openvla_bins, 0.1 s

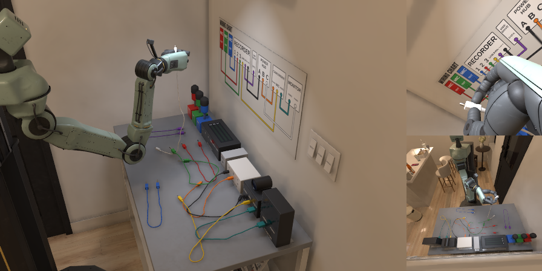R -120 -368 1659, -11 -45 89, 99 3 14, 0, tips 22 42 129, 24 67 132, 8 54 76, -14 51 68. Base. Camera 1894, -1 -85 -52

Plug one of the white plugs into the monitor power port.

127 121 126 129 129 128 1 128 128 128 128 128 128 128 128 128 128 128 128 128 128 128
